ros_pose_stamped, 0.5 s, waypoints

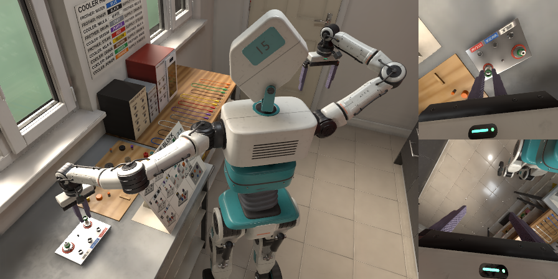R 330 -344 417, 0 0 -100, 0 100 0, 128. L 20 737 76, 0 0 -100, -57 82 0, 21. Base. Camera -815 407 1156, 74 -16 -65, -19 -98 3
right_pose: {position: {x: 0.3297, y: -0.3445, z: 0.4172}, orientation: {x: 0.000, y: 1.000, z: 0.000, w: 0.000}}
right_gripper: {position: 0.1280}
left_pose: {position: {x: 0.0204, y: 0.7371, z: 0.0765}, orientation: {x: 0.299, y: -0.954, z: 0.000, w: 0.001}}
left_gripper: {position: 0.0212}
base: {forward: 0.0000, left: 0.0000, turn_left: 0.000}

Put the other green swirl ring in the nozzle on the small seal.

right_pose: {position: {x: 0.3294, y: -0.3440, z: 0.4177}, orientation: {x: 0.000, y: 1.000, z: 0.000, w: 0.000}}
left_pose: {position: {x: 0.0210, y: 0.7365, z: 0.0691}, orientation: {x: 0.299, y: -0.954, z: 0.000, w: 0.001}}
left_gripper: {position: 0.0117}
base: {forward: -0.0004, left: 0.0000, turn_left: 0.000}
